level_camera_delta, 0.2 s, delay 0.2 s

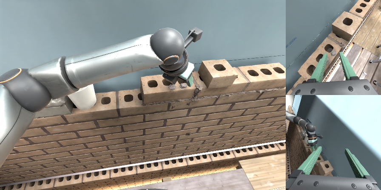R 355 115 266, -80 7 59, 51 -43 74, 80. L 133 345 358, 38 81 44, 76 0 -65, 41. Camera 1375, 0 76 64, 100 0 0

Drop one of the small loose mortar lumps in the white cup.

R500500500 L511528512500500500494
